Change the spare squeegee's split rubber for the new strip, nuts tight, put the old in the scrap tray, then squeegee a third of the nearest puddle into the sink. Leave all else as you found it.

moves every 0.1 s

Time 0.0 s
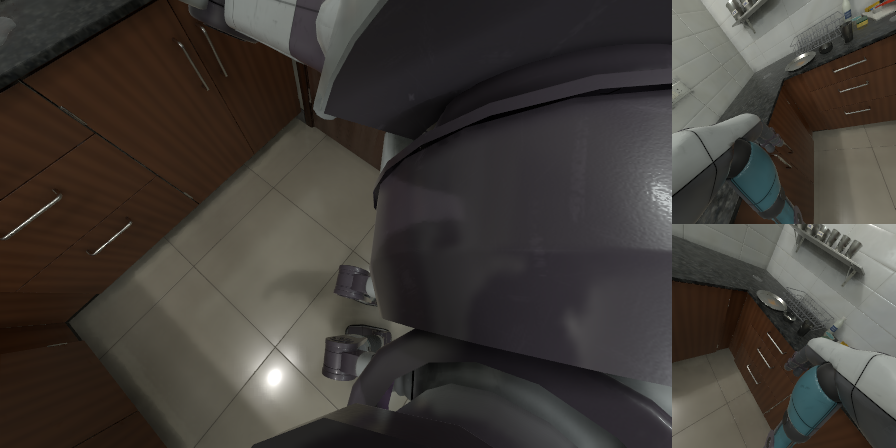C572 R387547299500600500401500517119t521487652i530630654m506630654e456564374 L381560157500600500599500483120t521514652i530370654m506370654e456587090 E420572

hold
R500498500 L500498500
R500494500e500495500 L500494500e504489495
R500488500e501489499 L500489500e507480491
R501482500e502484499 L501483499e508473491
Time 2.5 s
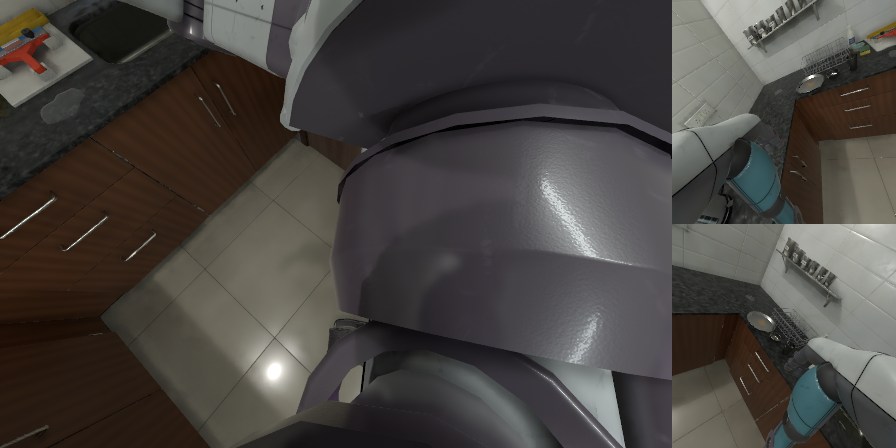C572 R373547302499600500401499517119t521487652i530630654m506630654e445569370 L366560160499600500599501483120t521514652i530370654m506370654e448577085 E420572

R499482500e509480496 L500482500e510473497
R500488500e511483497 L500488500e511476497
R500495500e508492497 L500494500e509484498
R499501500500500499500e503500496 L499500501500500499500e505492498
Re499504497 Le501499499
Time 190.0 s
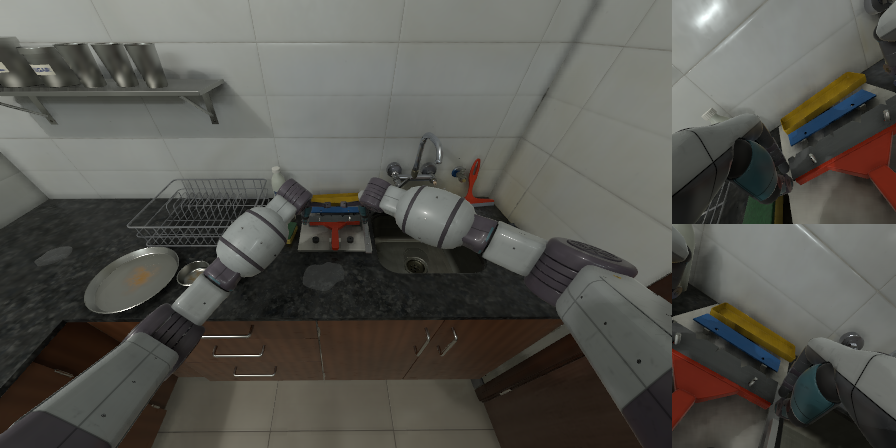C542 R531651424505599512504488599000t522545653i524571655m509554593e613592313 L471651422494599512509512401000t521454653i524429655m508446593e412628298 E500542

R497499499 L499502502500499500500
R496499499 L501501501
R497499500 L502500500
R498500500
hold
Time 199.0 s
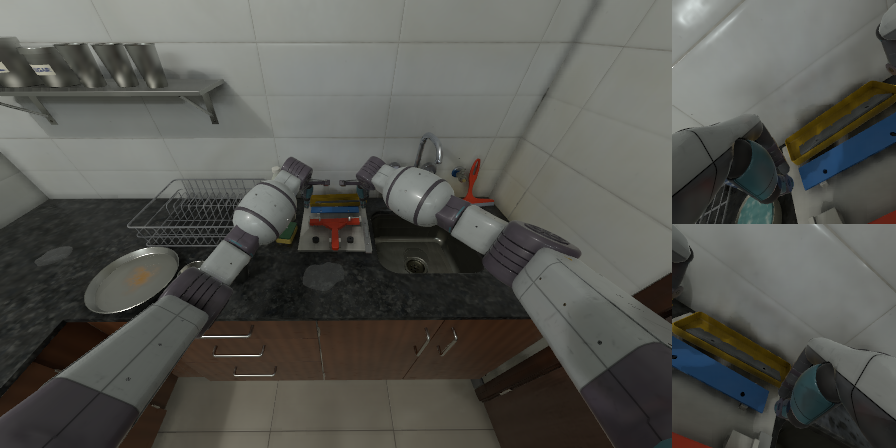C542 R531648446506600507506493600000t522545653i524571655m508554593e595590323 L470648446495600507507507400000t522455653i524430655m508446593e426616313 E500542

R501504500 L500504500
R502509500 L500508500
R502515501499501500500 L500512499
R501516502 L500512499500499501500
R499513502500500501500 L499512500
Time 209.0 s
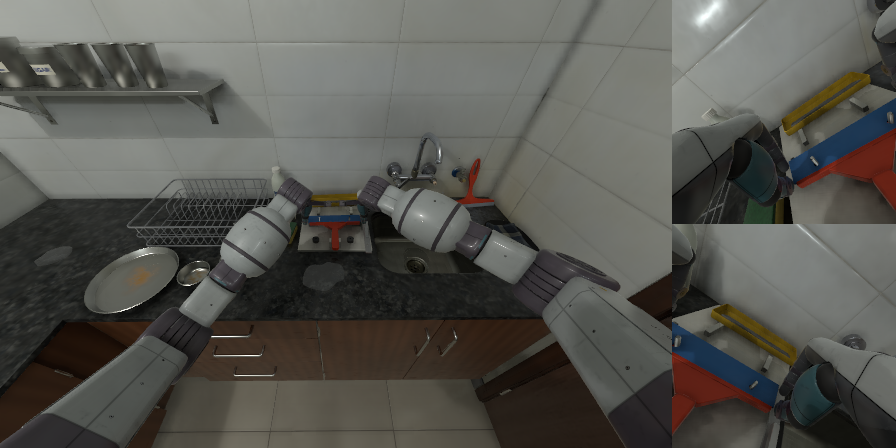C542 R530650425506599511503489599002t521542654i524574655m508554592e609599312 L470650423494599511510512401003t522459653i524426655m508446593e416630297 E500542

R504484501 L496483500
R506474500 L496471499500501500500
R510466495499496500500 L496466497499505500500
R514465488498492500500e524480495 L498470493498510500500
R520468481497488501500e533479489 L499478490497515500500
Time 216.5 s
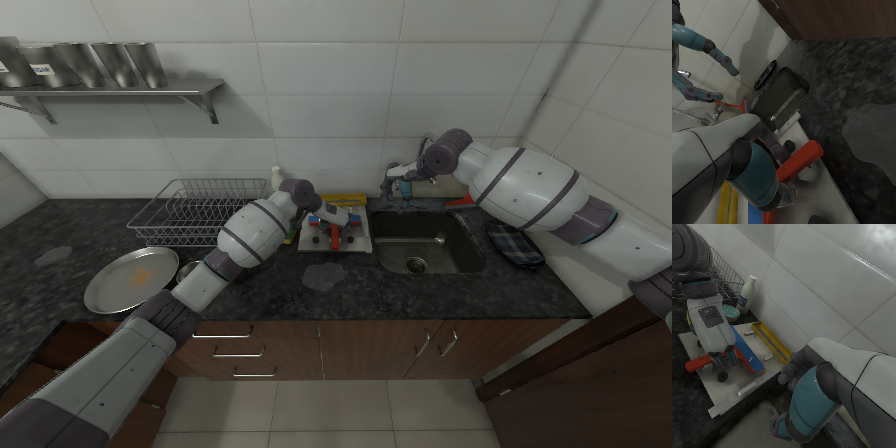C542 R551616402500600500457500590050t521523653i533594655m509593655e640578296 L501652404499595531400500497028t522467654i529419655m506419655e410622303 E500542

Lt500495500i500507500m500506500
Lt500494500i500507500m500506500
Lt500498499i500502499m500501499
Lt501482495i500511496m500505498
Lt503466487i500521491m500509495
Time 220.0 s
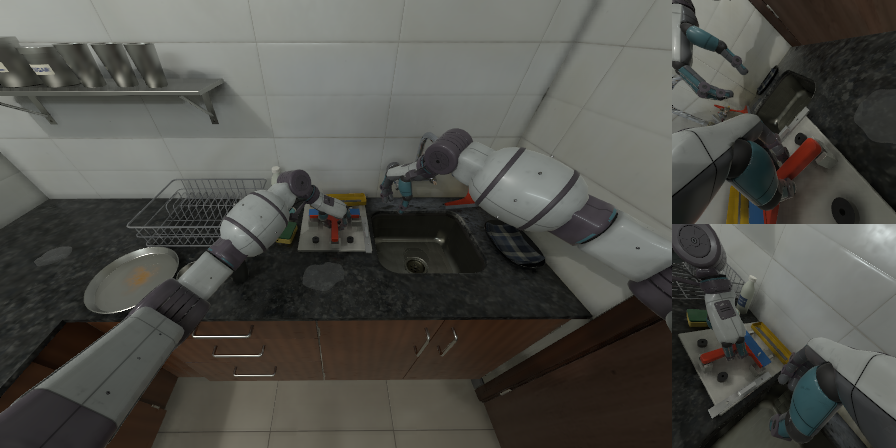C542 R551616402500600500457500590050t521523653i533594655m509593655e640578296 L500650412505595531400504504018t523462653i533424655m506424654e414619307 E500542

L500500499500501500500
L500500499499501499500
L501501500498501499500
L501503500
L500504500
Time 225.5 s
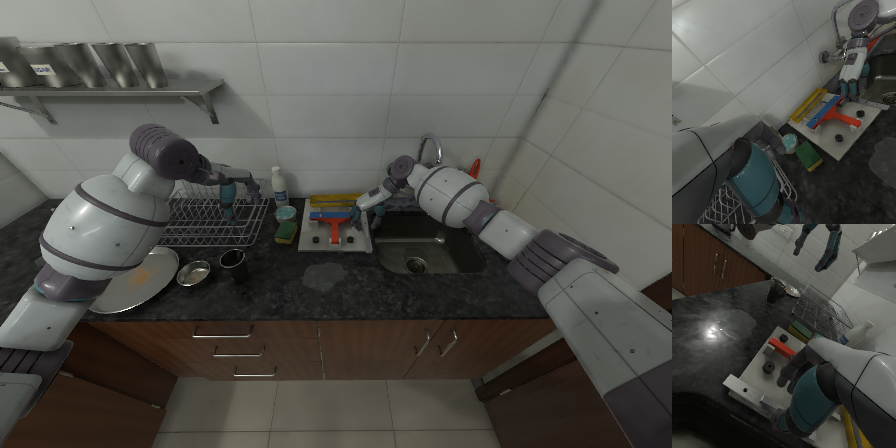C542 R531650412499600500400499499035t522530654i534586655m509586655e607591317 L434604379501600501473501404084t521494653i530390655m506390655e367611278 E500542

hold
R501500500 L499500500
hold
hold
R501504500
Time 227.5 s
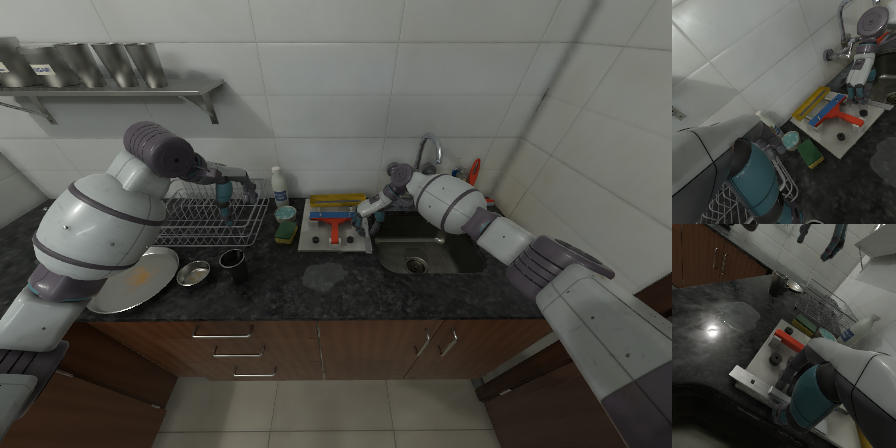C542 R532657411500600500400500500019t521538654i534577655m509577655e606594316 L433604379500600500475500403087t521495653i530389655m506388654e366610277 E500542

Rt500505500i500494500m500495500
Rt500505500i500494500m500495500
Rt500505500i500499500m500495500
Rt500505499i499497499m500498499
R501501500t501507497i499496498m500498498
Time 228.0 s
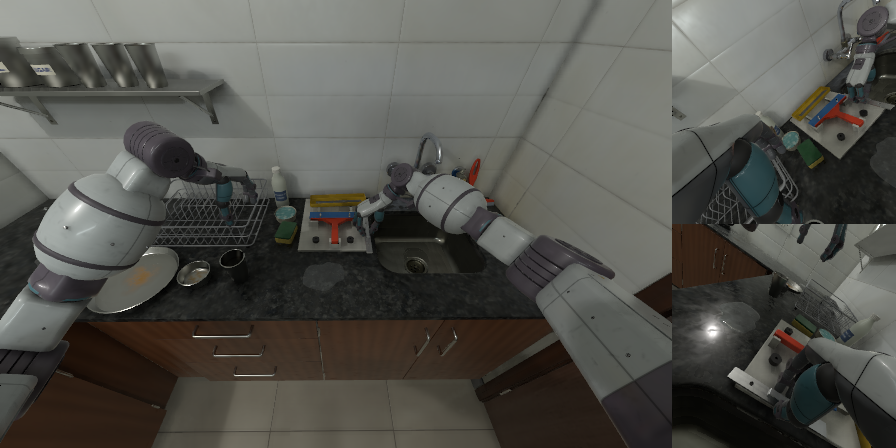C542 R532657412500600500400500500010t521542654i534573655m509573655e606594316 L433604379500600500475500403087t521495653i530389655m506388654e366610278 E500542

Rt501508497i499494498m500496498
Rt501508498m500495499
Rt501509498
Rt501510498i499495499
Rt501511497i499494499m499495498
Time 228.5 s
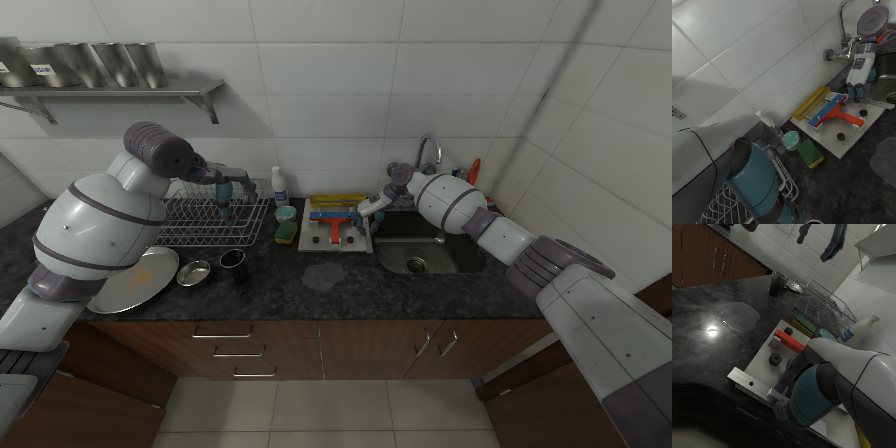C542 R533657412500600500400500500008t521543653i534571655m509572655e607594316 L433604379501600500475500403087t521495653i530389655m506388654e367610277 E500542

hold
Rt501513496i499493498m499494497
hold
R500501500t501515495i499493497m500493497
R500500500
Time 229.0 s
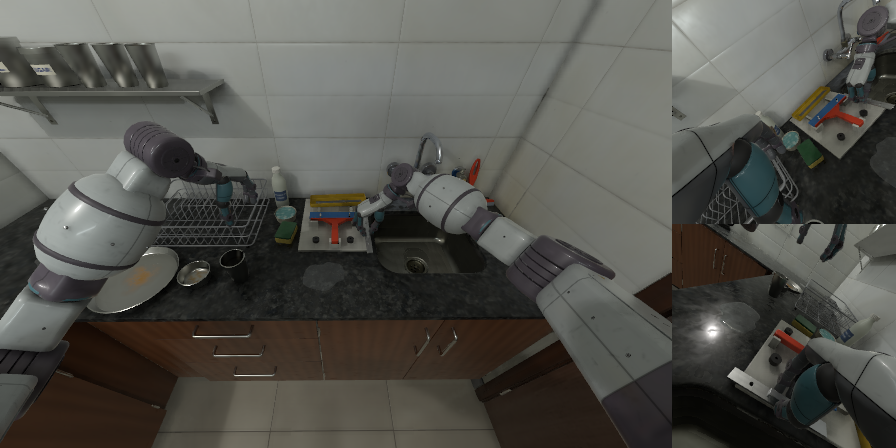C542 R533657412500600500400500500008t521544653i534571655m509572655e607594316 L433604379501600500475500403087t521495653i530389655m506388654e367610277 E500542

R500498501t502516495i499492497m500492497
R500496501
R500494500t502518494i498491497m499491496
R500493500
R500490500t502519494i498490497m498490495
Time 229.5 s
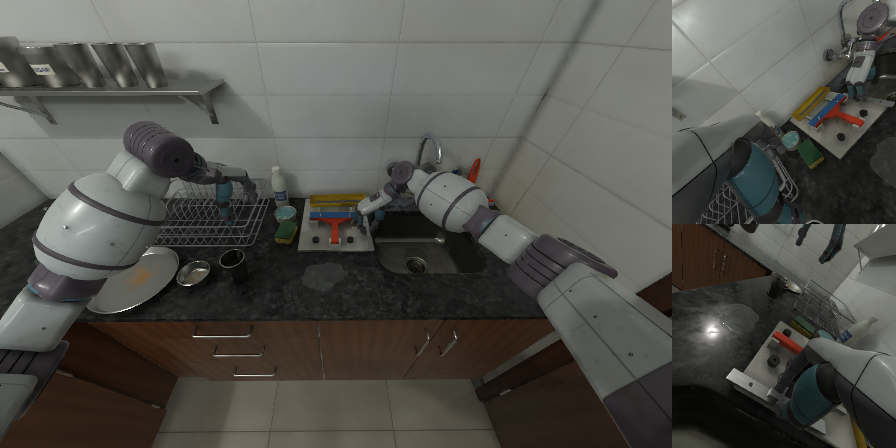C542 R533654412501600500400501500007t521544653i534571655m509573655e607593316 L433604379500600500475500403087t521495653i530389655m506388654e366610277 E500542

R500485501t503520493m499489495
R500480501
R500475501t503522493i498489496m499488495
R497476501500502500500t503523492m499488494e505488503
R493482503500507500500i497488496m499487494
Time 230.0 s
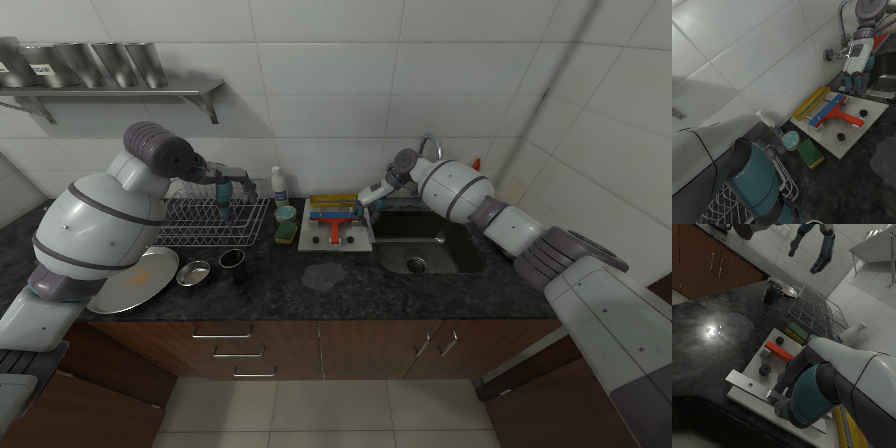C542 R532643412501600500400501502007t521544653i534570655m509572655e609589317 L433604379501600500475500403087t521495653i530389655m506388654e366610277 E500542

R490490504500512500500t504524491i497488495
R489494506500516500500t504525490i497487495m498486493
R488496507500519500500
R487499507500520501500t504527490m498485493
R487500507501520501500
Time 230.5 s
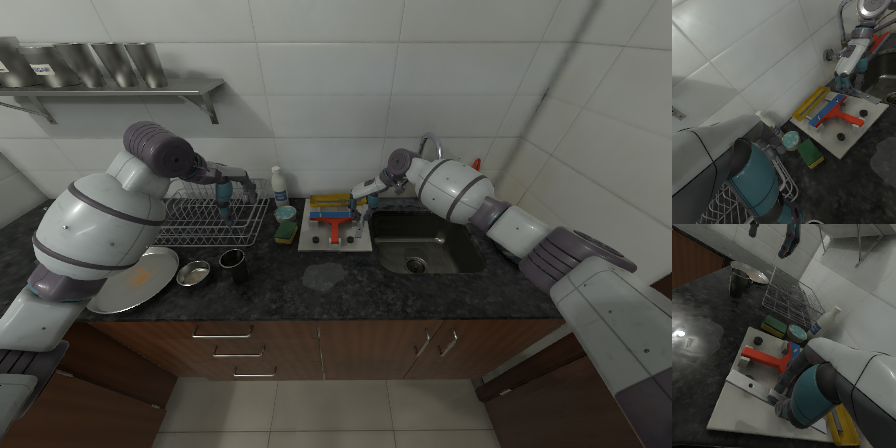C542 R526641415500600499405501532006t521545653i534570655m509572655e611588316 L433604379501600500475500403087t521495653i530389655m506388654e366610277 E500542

R488500507501520500500t505528489i497486494m499485492
R487501507501520500500e503497499
R487502507501519500500
R486502507501519500500
R485502507501520500500
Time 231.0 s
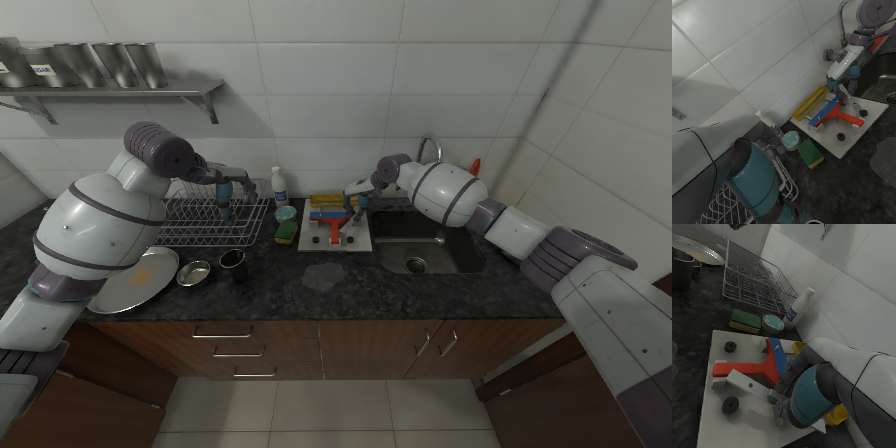C542 R519642419500600499422501563006t521545653i533570655m509572655e611588316 L433604379500600500475500403087t521495653i530389655m506388654e366610277 E500542

R485501508501520500500
R485501508501520500500
R485501507501520500500
R485501507501520500500
R486500508500520500500
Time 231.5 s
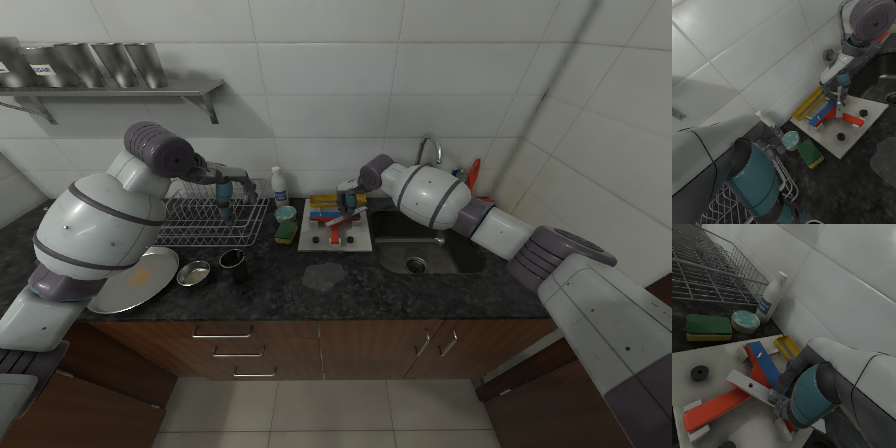C542 R512642423500600500449500586006t521545653i533570655m509572655e606589318 L433604379500600500475500403087t521495653i530389655m506388654e366610277 E500542

R486500508500520499500
R485500508501519499500e482501508
R485501507501519499500e481501508
R485501507501520499500e478502508
R485501507500520499500
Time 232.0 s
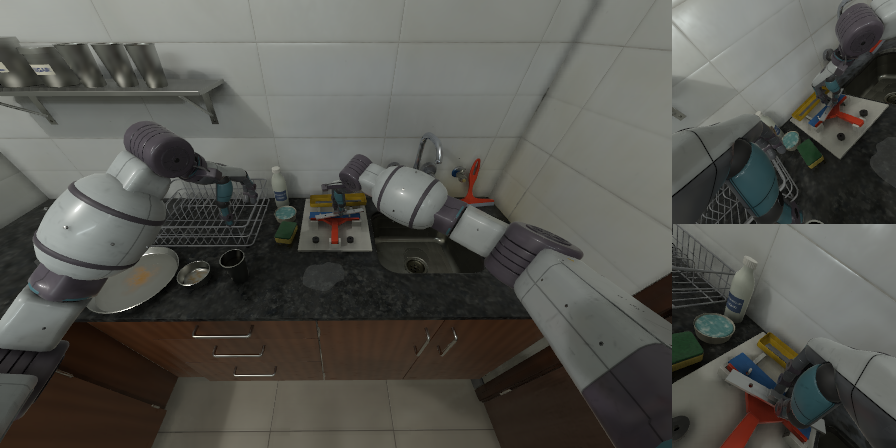C542 R504643427500600500481500598006t521545653i533570655m509572655e596590322 L433604379500600500475500403087t521495653i530389655m506388654e366610277 E500542

R487501506500518499500
R490501505501515499500
R494502503501510499500
hold
hold
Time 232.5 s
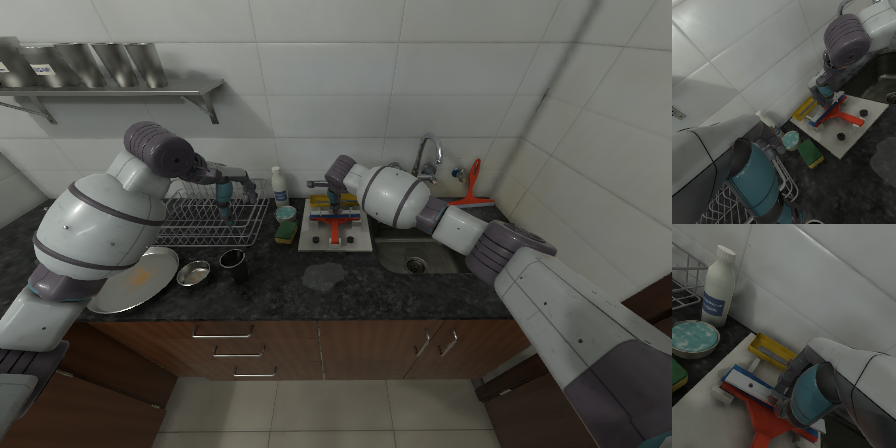C542 R501643429500600500499500600006t521545653i533570655m509572655e588591325 L433604379500600500475500403087t521495653i530389655m506388654e367610277 E500542

hold
hold
Rm498484491
hold
R499500501501502500500
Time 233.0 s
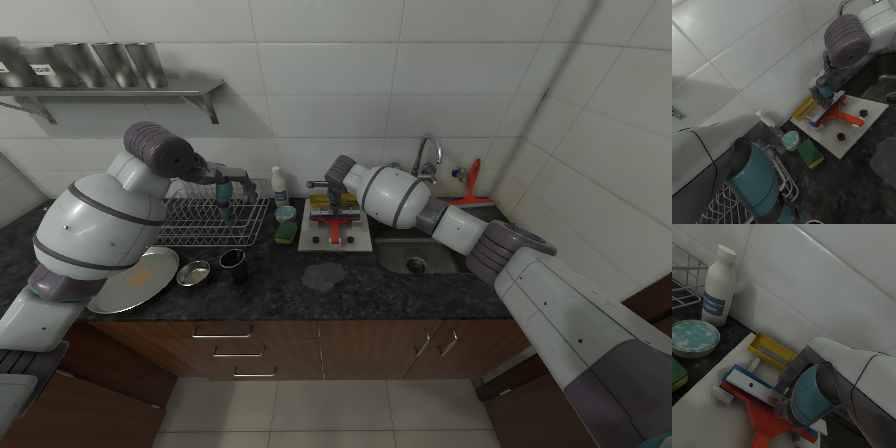C542 R501643429501600500499500600006t521545653i533570655m508572655e588591325 L433604379501600500475500403087t521495653i530389655m506388654e367610277 E500542

R498500503502505499500
R497500503502505499500
R498501502
R500502500
R501503499
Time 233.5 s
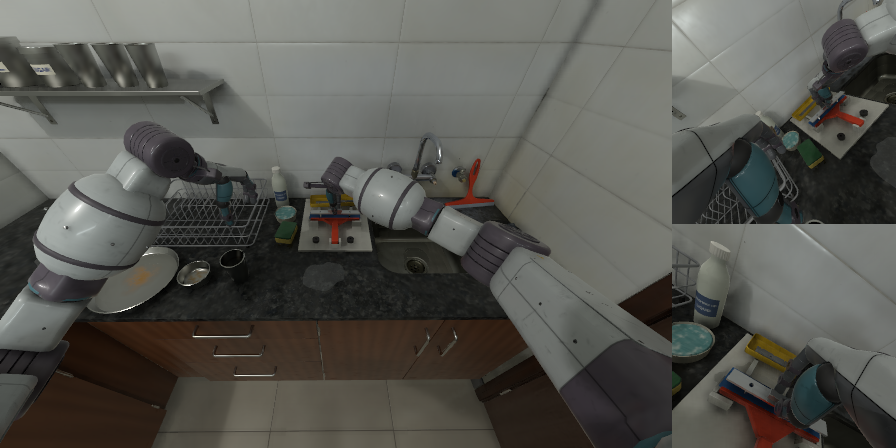C542 R500644430501600502504498600006t521545653i533570655m508572655e586592325 L433604379501600500475500403087t521495653i530389655m506388654e367610277 E500542

hold
R501502500
R500503500
R500505500
R500506499
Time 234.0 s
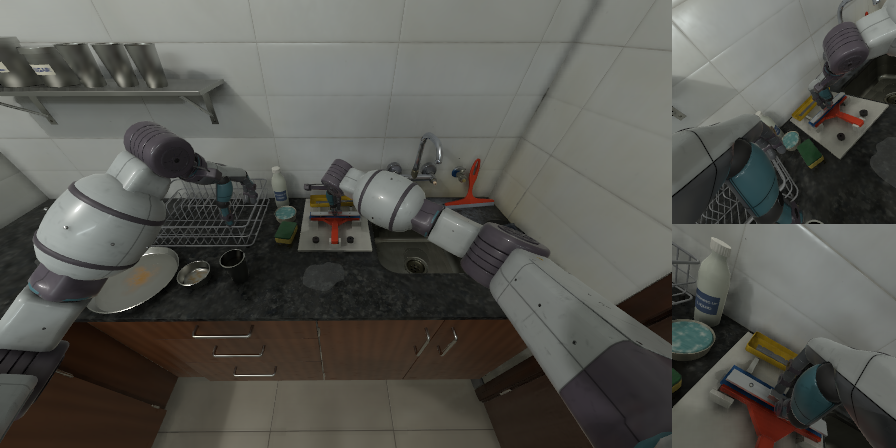C542 R500646430501600502504498600006t521545653i533570655m508572655e586593325 L433604379500600500475500403087t521495653i530389655m506388654e367610277 E500542

R500506499500501500500
R500505500
R500505500
R500504500
hold
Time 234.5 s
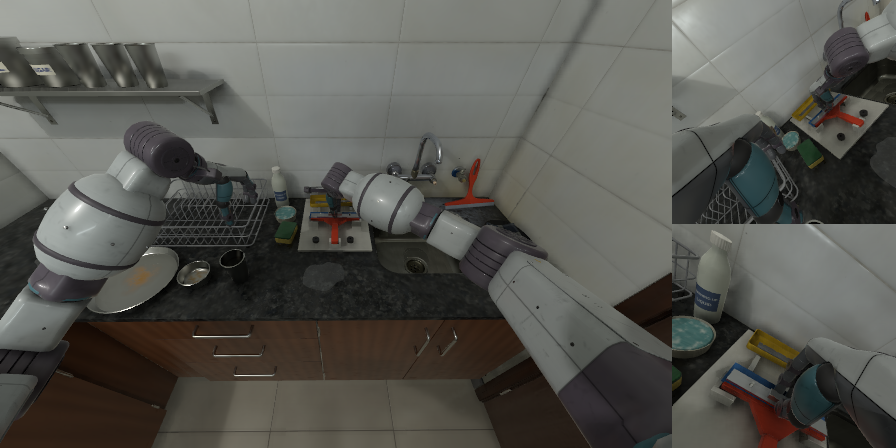C542 R500648430501600502505498600006t520545653i533570655m508572655e585594324 L433604379500600500475500403087t521495653i530389655m506388654e366610277 E500542

hold
hold
Rt503514495i499492497m500492496
Rt500499500i500499500m500499500
Ri500501500m500501500
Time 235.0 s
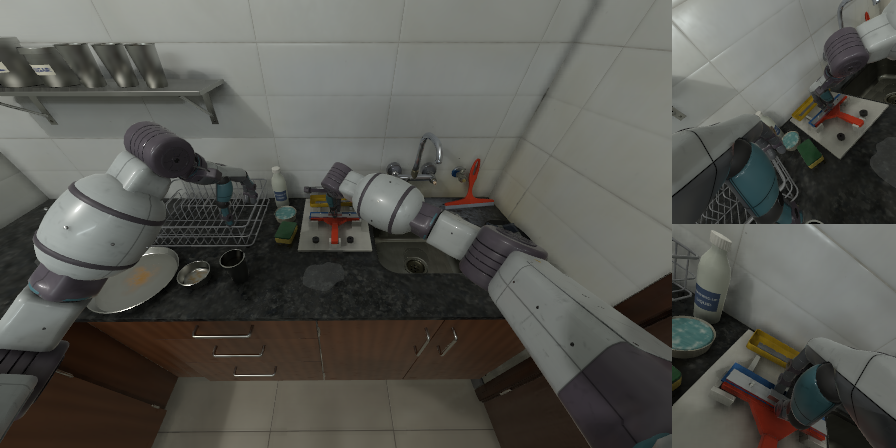C542 R500648430501600502505498600008t520543653i533571655m508572655e585594324 L433604379500600500475500403087t521495653i530389655m506388654e366610277 E500542

hold
Rt500500499i500501500m500502500
Ri500501500
Rt500495500i500505500m500505500
Rt501491500i500510499m500508499
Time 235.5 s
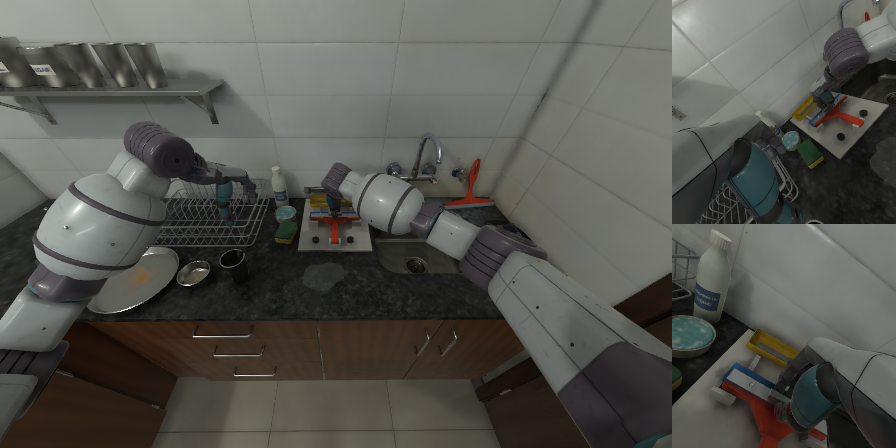C542 R500648429501600502505498600015t520540653i533575655m508576655e585594324 L433604379500600500475500403087t521495653i530389655m506388654e366610277 E500542

Rt501487501i500513500m500511500
Rt501488500m501508500
Rt501491500i500505500
Rt501494500
Rt500501500
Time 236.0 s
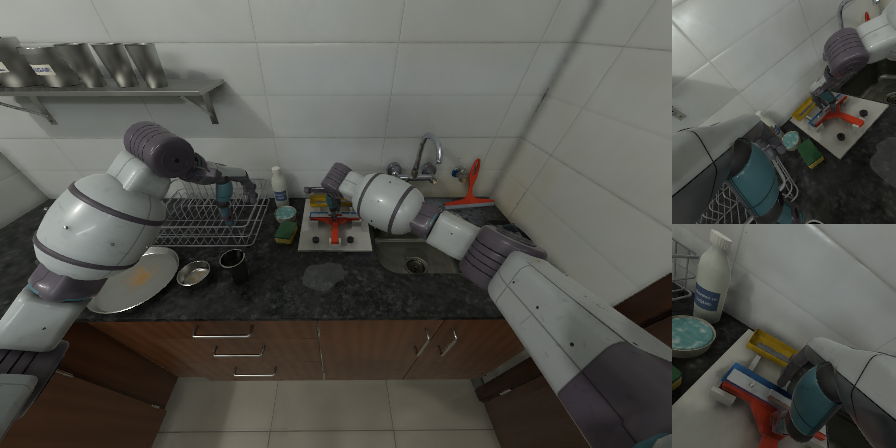C542 R500648430501600502505498600039t522526653i533586654m509586655e585594324 L433604379500600500475500403087t521495653i530389655m506388654e366610277 E500542

hold
Rt500503500
Rt500503500
R500498501
R500495501t500502500
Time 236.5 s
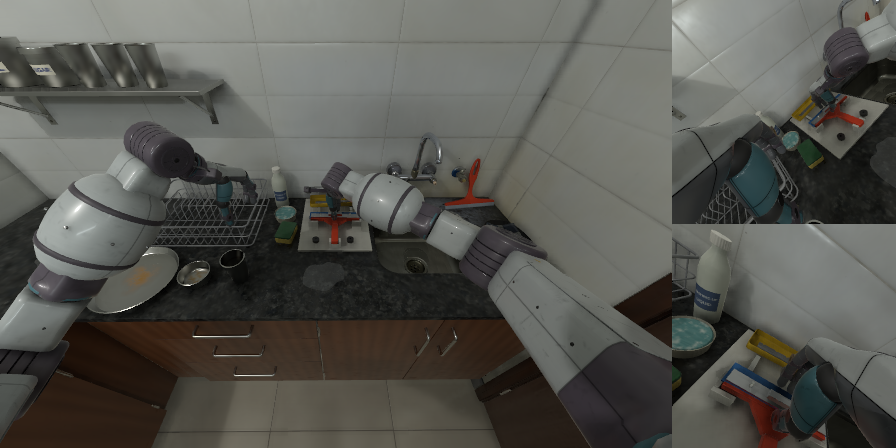C542 R500647430501600502505498600035t522530653i533586654m509586655e585594324 L433604379500600500475500403087t521495653i530389655m506388654e366610277 E500542

R499487501t499500500m500501500e502491503
R499477500e504487505 L501501500
R495473494500497500500t500499500i501501500
R489480483499493500500t500499500 L501501499500500501500
R483492472499489500500
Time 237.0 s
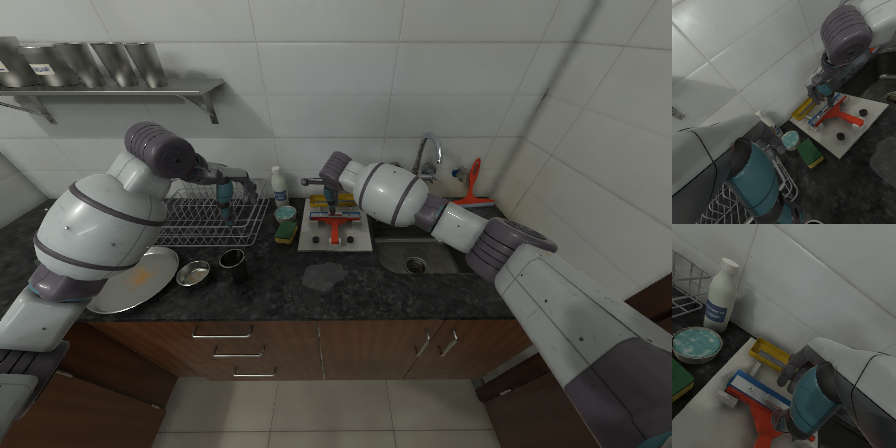C542 R497638425501600502499498600037t521530653i534587654m509587655e587590326 L433604378500600500475500403087t521495653i530389655m506388654e367610277 E500542

R478501464499486501500
R476508459499484501500e513507492
R475509459498483501500
R477509462498484500500
R480515465498486500500
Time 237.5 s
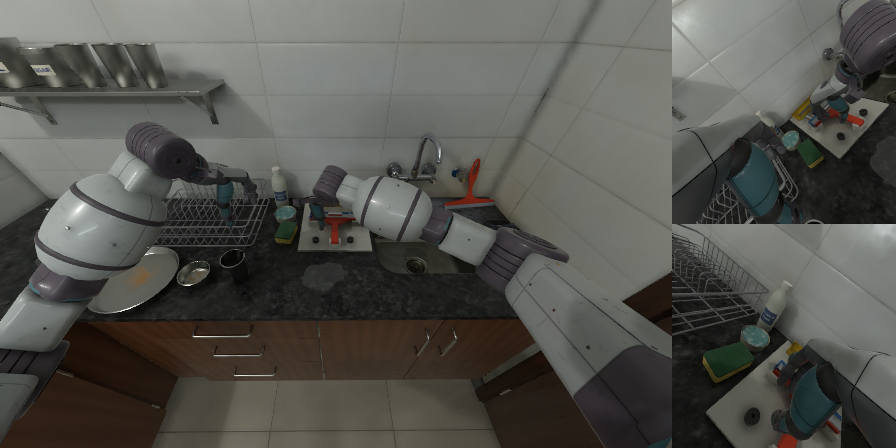C542 R486642406501600501472499596037t521530653i534587654m509587655e593594322 L433604379500600500475500403087t521495653i530389655m506388654e367610278 E500542

R486520475499489501500
R493523488
R498520497e500506497
R499512500499500500500e499502500
hold
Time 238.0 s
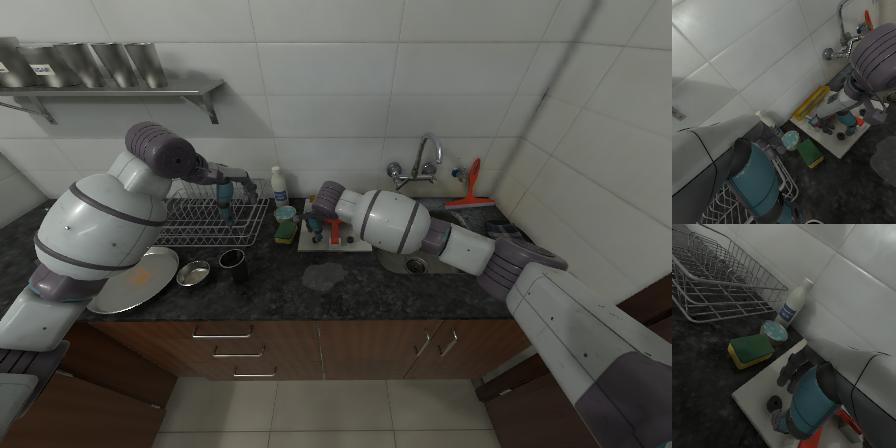C542 R483650401500600500465500594037t521529653i534587654m509587655e594598320 L433604378500600500475500403087t521495653i530389655m506388654e366610277 E500542

hold
hold
R501504499
R500509498
R500513498
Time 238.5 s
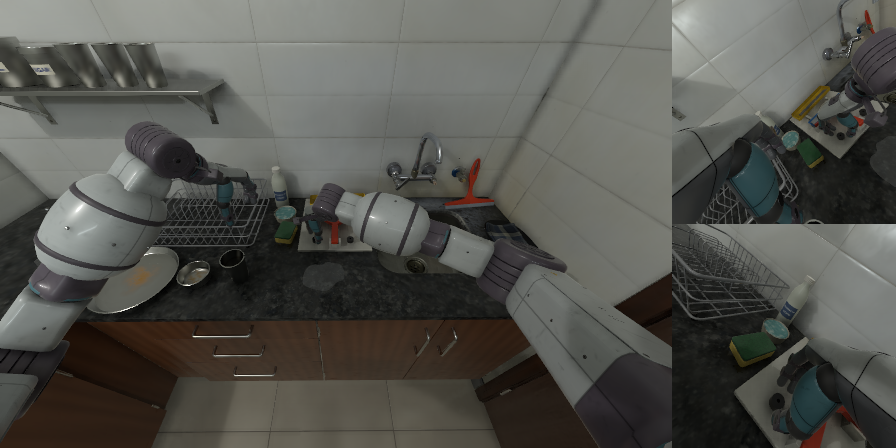C542 R483652400500600500465500594037t521529653i534587654m509587655e593599319 L433604378500600500475500403087t521495653i530389655m506388654e366610278 E500542

R499512498
R500510499
R500508499
R500506500
R500504499
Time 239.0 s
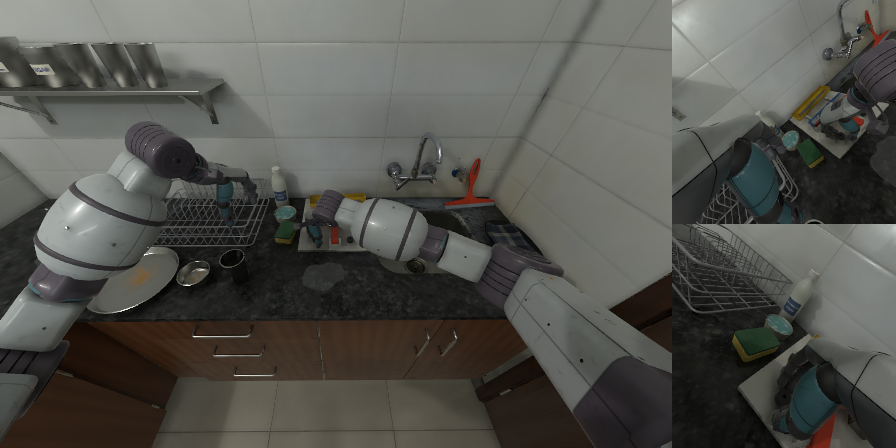C542 R483656400500600500465500594037t521529653i534587654m509587655e593601318 L433604378500600500475500403087t521495653i530389655m506388654e366610278 E500542

R501502499
Rt500501500i500499500m500498500
Rt500505500i500496500m500495500
Rt500508500i500492500m500495500
Rt500506500i500490500m500495500
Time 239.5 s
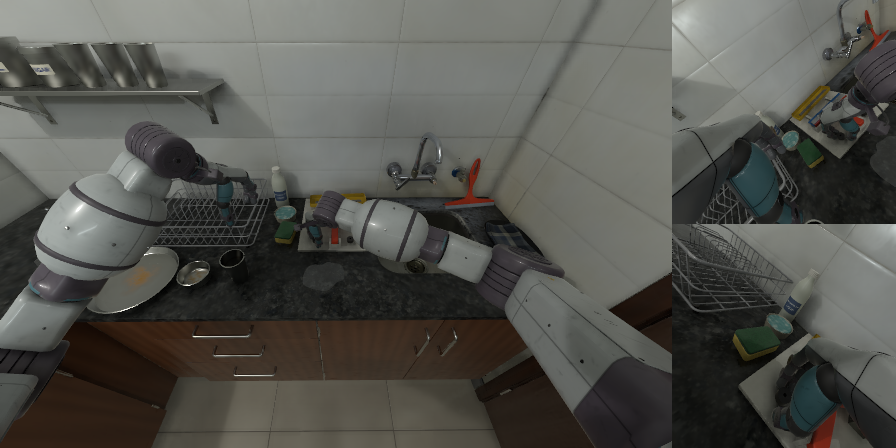C542 R483657400500600500465500594026t521535653i534582654m509582655e593601318 L433604378500600500475500403087t521495653i530389655m506388654e367610278 E500542

Ri500496500m500495500
Rt500503500i500496500m500495500
hold
Rt500501500i499499500m500499500
Rt500505498i499498499m500497498
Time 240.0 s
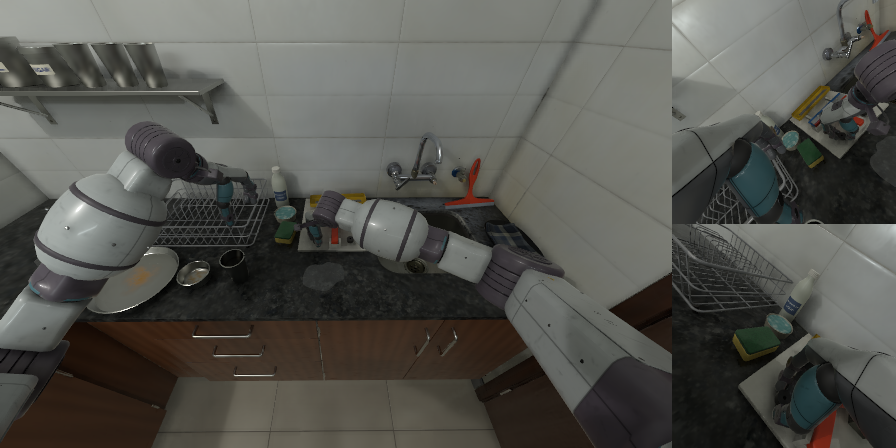C542 R483657400500600500465500594021t521537653i534577655m509578655e593601318 L433604378500600500475500403087t521495653i530389655m506388654e367610278 E500542

Rt501510497i499496498m500495497
Rt501511497i499495499
Rt501511497i499494498m499495498
Ri499495499
R500498500
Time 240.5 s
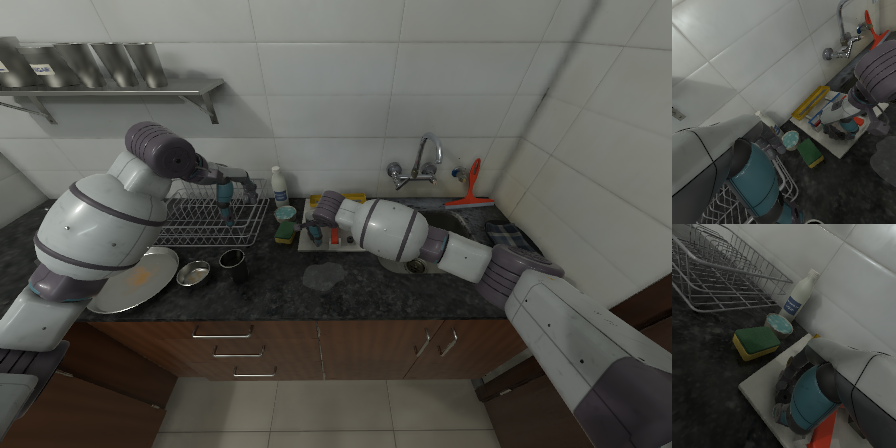C542 R483657400500600500465500594018t522539652i533577654m508577654e593601318 L433604378500600500475500403087t521495653i530389655m506388654e367610278 E500542

R500495500t500508498m500496499
R499487501t500507499
R499480501
R499472501i500496499e503486506
R500470500e504484507
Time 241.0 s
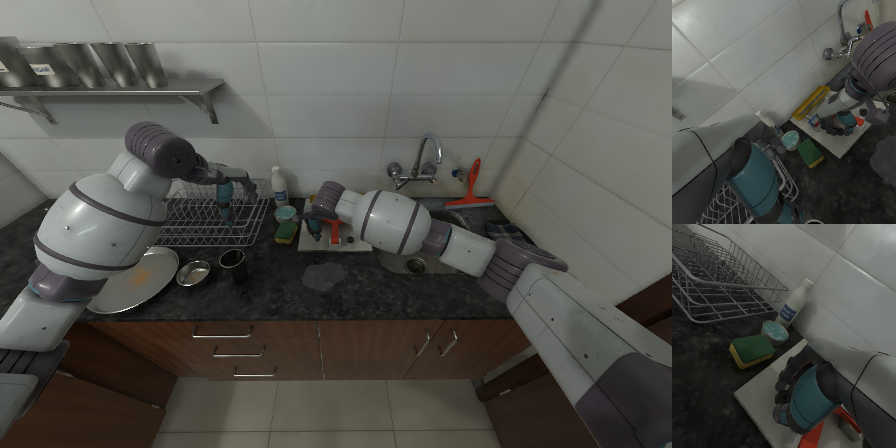C542 R483647400500600500465500594018t522538653i534576654m509577654e594598319 L433604378500600500475500403087t521495653i530389655m506388654e367610277 E500542

R501473506500497500500e503484506
R502483511499492500500e502487505
R503491520499487500500t500509498e501487505
R503497524500483500500t500509497i499496499e499489505
R504501527500482501500t500511497i499495499e497490506
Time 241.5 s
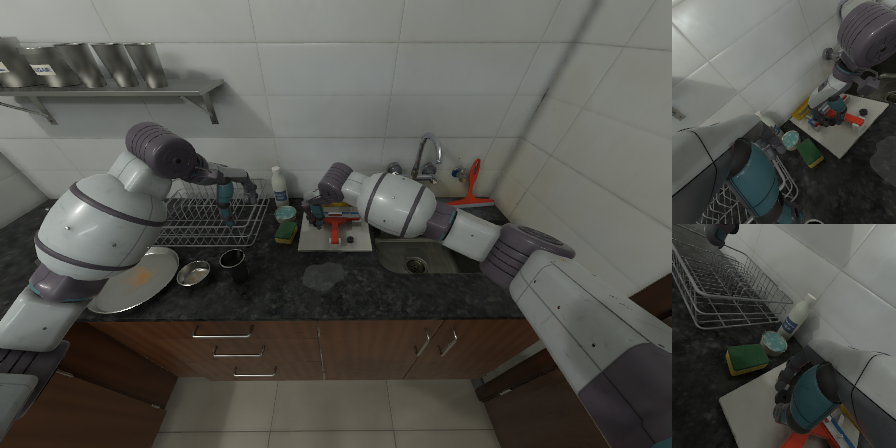C542 R484641408500600500447500585018t522538653i534577654m509577654e594591323 L433604378500600500475500403087t521495653i530389655m506388654e367610277 E500542

R505502528500481501500t500512496i499494498m500495498
R505504528500481501500
R505503528500481501500t500512497i499493498m500493498
R504503529500482501500
R503504528501482500500
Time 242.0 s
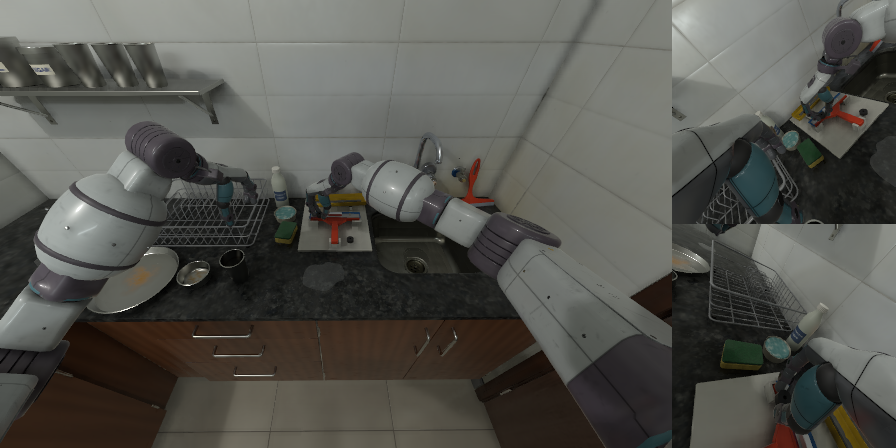C542 R486643422500600499422500563017t521538653i534576654m509577655e588587326 L433604378499600500475500403087t521495653i530389655m506388654e366610278 E500542

R502503524501485500500
R501501518501489500500
R501499510501494501500
hold
hold
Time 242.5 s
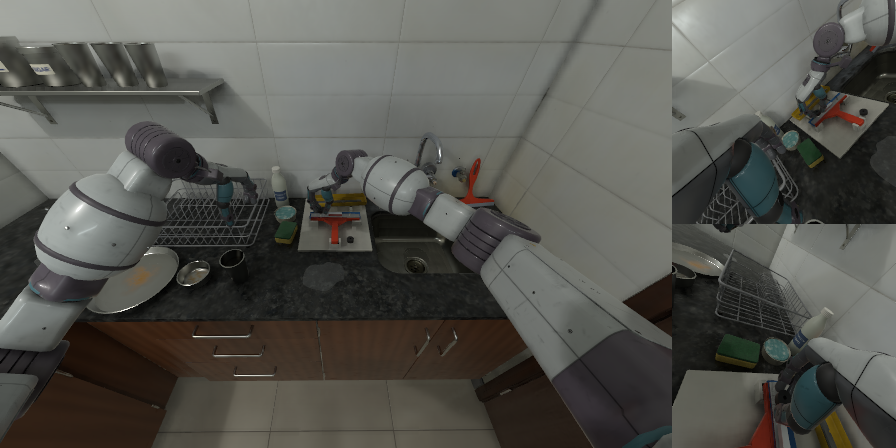C542 R486643429499600500414499552017t521538653i534576654m509577655e580587329 L433604378500600500475500403087t521495653i530389655m506388654e367610278 E500542

hold
hold
hold
R498500501
R498500502500500499500
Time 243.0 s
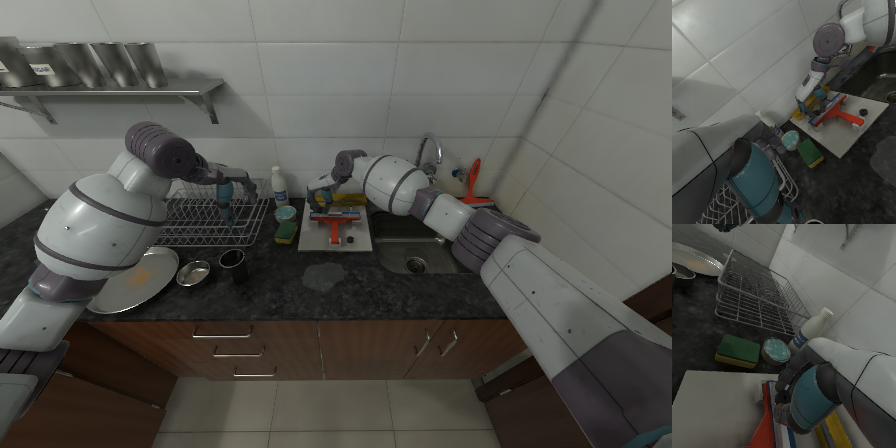C542 R486643429499600500415499552017t521538653i534576654m509577655e580587329 L433604378500600500475500403087t521495653i530389655m506388654e367610278 E500542

R497500502
hold
hold
R500500501
hold
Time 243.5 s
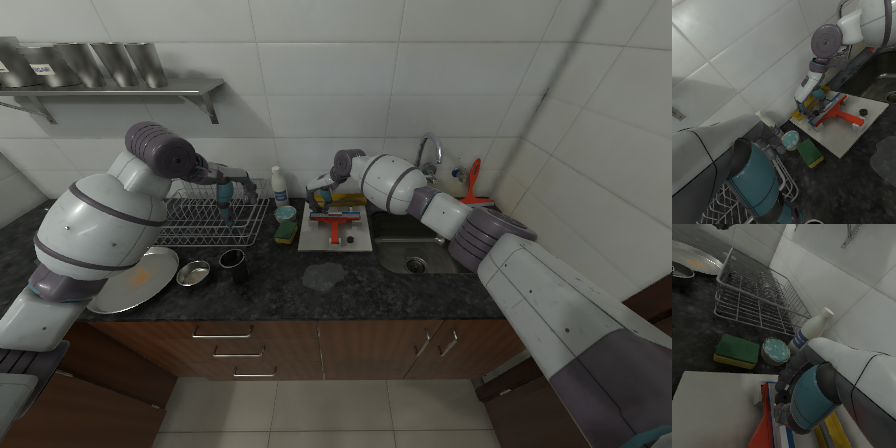C542 R485643429500600500415500552017t521538653i534576654m509577655e578586329 L433604378500600500475500403087t521495653i530389655m506388654e366610278 E500542

hold
hold
hold
R501501499
hold
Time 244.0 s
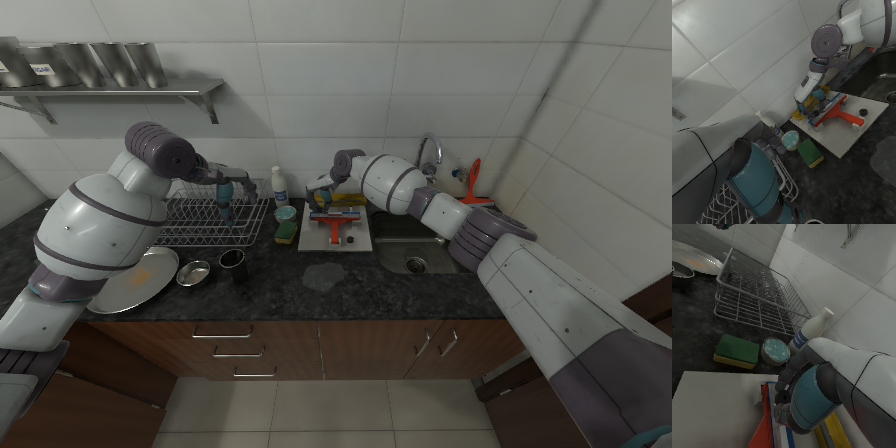C542 R486643429500600500415500552017t521538653i534576654m509577655e578586329 L433604378500600500475500403087t521495653i530389655m506388654e367610278 E500542

hold
R500500500
R500501500
R500503499
R500503499
